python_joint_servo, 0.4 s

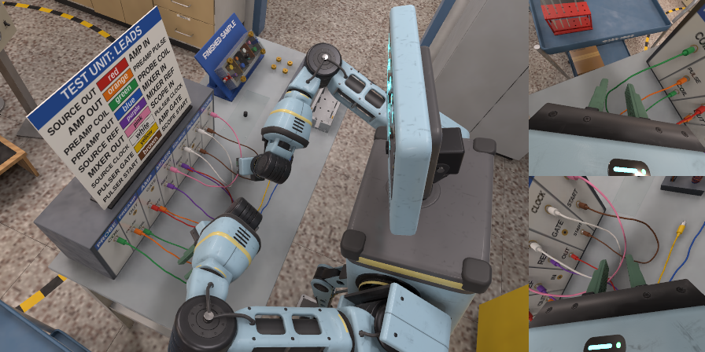R joints 125 17 -117 116 -115 95 -26, 478 -131 997, 53 -42 -74, -75 -63 -19, 32. L joints 127 32 -118 122 -116 102 -38, 470 244 1017, 44 57 -70, 80 -61 0, 32. Torso joints 467. Base. Camera 256 486 1895, 14 -55 -82, -92 -38 10
right.servo_j([2.177, 0.295, -2.037, 2.025, -2.004, 1.653, -0.448])
right.gripper.move(0.032)
left.servo_j([2.209, 0.553, -2.067, 2.129, -2.018, 1.782, -0.669])
left.gripper.move(0.032)
torso.move(0.467)
base.move(0.000, 0.000, 0.000)

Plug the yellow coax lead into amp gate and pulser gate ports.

right.servo_j([2.170, 0.392, -2.103, 2.048, -1.874, 1.752, -0.311])
left.servo_j([2.201, 0.419, -2.140, 2.061, -1.789, 1.815, -0.327])
torso.move(0.465)
